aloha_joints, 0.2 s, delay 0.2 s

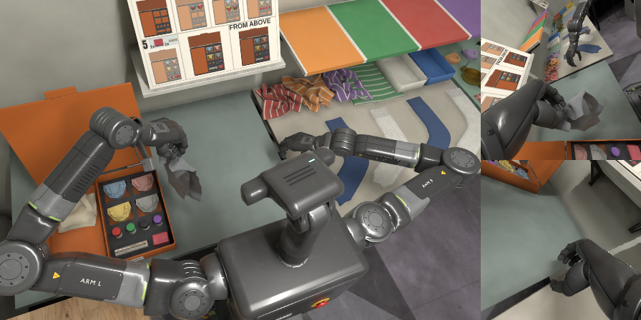R joints 100 83 -107 135 -110 40 -161, 375 -228 899, 8 7 -99, 75 65 11, 45, tips 15 17 125, 21 77 125, 4 77 125, -13 78 122, -28 79 109. L joints -43 118 79 115 131 -68 -19, 364 167 1138, 2 -4 -100, -30 95 -4, 0, tips 16 -42 121, 21 -57 124, 4 -54 124, -12 -52 122, -28 -54 109. Torso joints 250. Base. Camera -114 215 1901, 46 -23 -86, -34 -94 7
[-0.757, 2.055, 1.377, 2.002, 2.285, -1.184, -0.328, 0.00, 0.016, -0.042, 0.121, 0.021, -0.057, 0.124, 0.004, -0.054, 0.124, -0.012, -0.052, 0.122, -0.028, -0.054, 0.109, 1.751, 1.447, -1.860, 2.358, -1.921, 0.698, -2.817, 0.47, 0.015, 0.017, 0.125, 0.021, 0.077, 0.125, 0.004, 0.077, 0.125, -0.013, 0.078, 0.122, -0.028, 0.079, 0.109, 0.250, 0.000, 0.000, 0.000]

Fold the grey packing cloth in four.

[-0.693, 1.944, 1.366, 2.029, 2.281, -1.260, -0.296, 0.00, 0.017, -0.052, 0.118, 0.021, -0.050, 0.122, 0.004, -0.052, 0.123, -0.012, -0.052, 0.122, -0.028, -0.054, 0.109, 1.751, 1.446, -1.861, 2.358, -1.921, 0.698, -2.817, 0.47, 0.015, 0.017, 0.125, 0.021, 0.077, 0.125, 0.004, 0.077, 0.125, -0.013, 0.078, 0.122, -0.027, 0.079, 0.109, 0.250, 0.000, 0.000, 0.000]
